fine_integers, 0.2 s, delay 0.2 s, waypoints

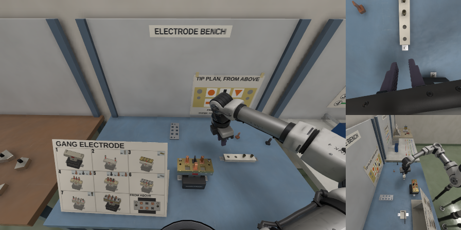R 704 -90 150, 10 -23 -97, -90 -44 1, 23. Base. Camera 253 23 630, 75 21 -63, 27 -96 0
70388,-9050,14952,25307,-15820,3168,2313,0,0,0

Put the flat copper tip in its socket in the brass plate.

78526,-14310,12331,26316,-14493,3171,2613,17,-3,1
